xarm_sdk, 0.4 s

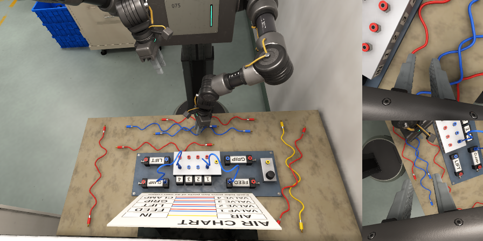R 419 -106 496, 11 21 -97, 99 -11 9, 30. L 478 9 119, 25 -23 -94, -93 -31 -18, 22. Base. Camera 948 51 1048, -49 -12 -87, -5 99 -11
right.set_servo_cartesian([418.7, -106.0, 496.1, 175.0, -12.6, 84.6])
right.set_gripper_position(231)
left.set_servo_cartesian([478.3, 9.2, 118.6, -169.2, -16.8, -74.8])
left.set_gripper_position(172)
base.move(0.0, 0.0, 0.0)

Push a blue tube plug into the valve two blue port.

right.set_servo_cartesian([418.5, -106.8, 496.1, 175.0, -12.7, 84.6])
left.set_servo_cartesian([434.1, 47.6, 125.1, -175.8, 8.7, -86.2])
left.set_gripper_position(167)
base.move(-0.1, 0.0, 0.0)
